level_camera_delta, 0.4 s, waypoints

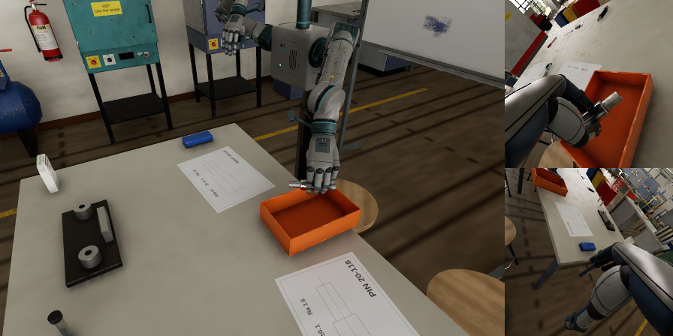R -69 349 1355, 0 100 0, -33 0 -94, 93, tips 15 -10 122, 21 103 119, 4 105 123, -13 105 119, -28 102 98. L 147 502 610, -1 100 2, 15 -2 99, 21, tips 15 -27 122, 22 -63 123, 5 -63 123, -13 -63 119, -28 -59 108. Camera 1492, -1 59 81, 100 2 0

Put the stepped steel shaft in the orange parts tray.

R500500501t500500500i500500500r500500500 L500567482499498501485t503466484i498519494m500511496r500505498l500500500
